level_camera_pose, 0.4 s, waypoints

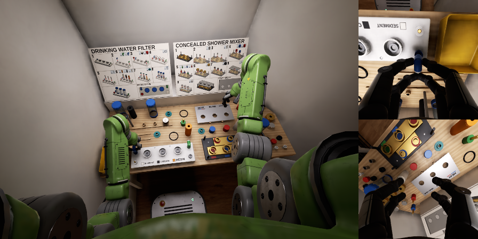R 280 619 448, 0 100 0, -85 0 53, 58, tips 18 -37 147, 18 37 147, -18 37 147, -18 -37 147. L -245 758 284, 0 100 5, -99 0 -11, 12, tips 18 13 146, 18 -15 146, -18 -5 146, -18 5 145. Base. Camera 839, 0 86 51, 100 0 0
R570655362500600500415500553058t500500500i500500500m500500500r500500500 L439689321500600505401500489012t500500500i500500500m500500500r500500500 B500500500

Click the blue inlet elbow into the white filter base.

L439691321499600505401500489000t500482492i499524489m500524486r500476486
